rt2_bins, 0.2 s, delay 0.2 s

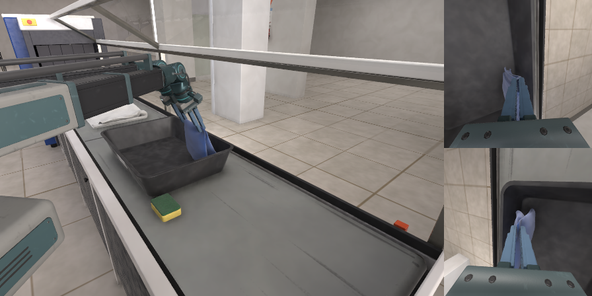R 769 -401 184, 29 -29 -91, -64 65 -41, 8. L 869 -303 184, 29 -29 -91, 64 -65 41, 4. Camera -139 -611 529, 90 13 -42, 13 -99 -1

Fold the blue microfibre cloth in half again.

0 128 128 128 128 128 128 235 128 128 128 128 128 128 242
